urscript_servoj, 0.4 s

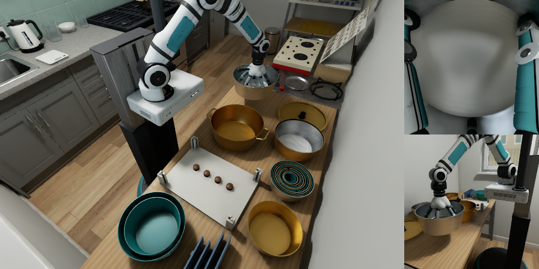R joints -65 39 97 0 44 -16, 300 515 126, 0 0 -100, 16 99 0, 158, tips 0 -101 138, 93 -30 144, 57 79 145, -57 79 144, -93 -30 144. Torso joints 763. Base. Camera 706 -472 835, -43 52 -74, 79 61 -3
servoj([-1.1319, 0.6775, 1.6861, 0.0046, 0.7716, -0.2770])
rq_move(0)
set_thumb([0.000, -0.101, 0.138])
set_index([0.093, -0.030, 0.144])
set_middle([0.057, 0.079, 0.145])
set_ring([-0.057, 0.079, 0.144])
set_little([-0.093, -0.030, 0.144])
set_torso([0.763])
set_base([0.000, 0.000, 0.0000])

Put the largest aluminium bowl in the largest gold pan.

servoj([-1.0244, 0.4848, 1.9274, 0.0061, 0.7261, -0.3863])
set_thumb([0.000, -0.119, 0.126])
set_index([0.121, -0.039, 0.120])
set_middle([0.074, 0.102, 0.121])
set_ring([-0.074, 0.101, 0.122])
set_little([-0.121, -0.040, 0.119])
